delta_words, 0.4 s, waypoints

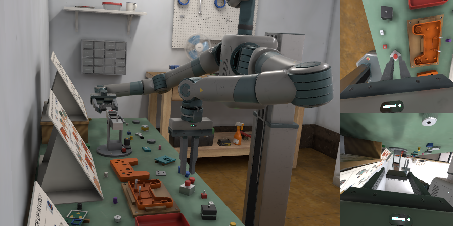R -283 380 1679, 28 12 -95, 96 0 28, 84. L 80 425 1063, 0 100 0, -96 0 -29, 18. Base. Camera 503, 1 22 97, 100 -6 0

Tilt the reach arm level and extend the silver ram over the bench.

R right 2 up 2 near 2 tipaway 0 L right 1 tipaway 0 B500500500
